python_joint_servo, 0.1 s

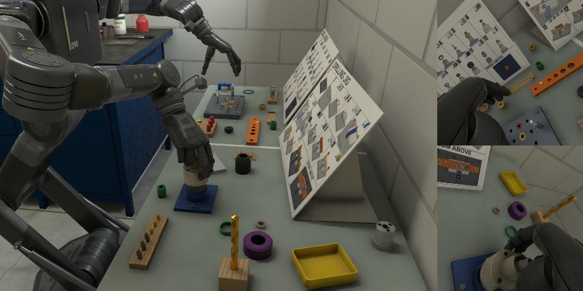R joints 78 51 -98 119 40 -94 117, 437 -252 890, 0 1 -100, 71 -70 0, 53, tips 15 11 124, 24 79 125, 7 79 125, -10 43 56, -22 42 51. L joints 73 70 -78 127 50 -70 62, 430 271 971, 0 0 -100, -100 0 0, 96, tips 15 12 123, 21 -106 124, 4 -106 125, -13 -107 122, -28 -104 102. Torso joints 327. Base. Camera 590 -980 1334, -12 88 -46, 99 13 -1
right.servo_j([1.361, 0.883, -1.715, 2.071, 0.701, -1.646, 2.047])
right.gripper.move(0.053)
right.move_thumb(0.015, 0.011, 0.124)
right.move_index(0.024, 0.079, 0.125)
right.move_middle(0.007, 0.079, 0.125)
right.move_ring(-0.010, 0.043, 0.056)
right.move_little(-0.022, 0.042, 0.051)
left.servo_j([1.275, 1.229, -1.359, 2.217, 0.877, -1.223, 1.080])
left.gripper.move(0.096)
left.move_thumb(0.015, 0.012, 0.123)
left.move_index(0.021, -0.106, 0.124)
left.move_middle(0.004, -0.106, 0.125)
left.move_ring(-0.013, -0.107, 0.122)
left.move_little(-0.028, -0.104, 0.102)
torso.move(0.327)
base.move(0.000, 0.000, 0.000)

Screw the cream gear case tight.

right.servo_j([1.366, 0.865, -1.717, 2.062, 0.719, -1.679, 2.077])
right.gripper.move(0.038)
right.move_thumb(0.016, 0.026, 0.123)
right.move_index(0.023, 0.070, 0.124)
right.move_middle(0.006, 0.071, 0.123)
right.move_ring(-0.010, 0.042, 0.056)
right.move_little(-0.021, 0.042, 0.051)
left.servo_j([1.276, 1.231, -1.358, 2.219, 0.879, -1.224, 1.080])
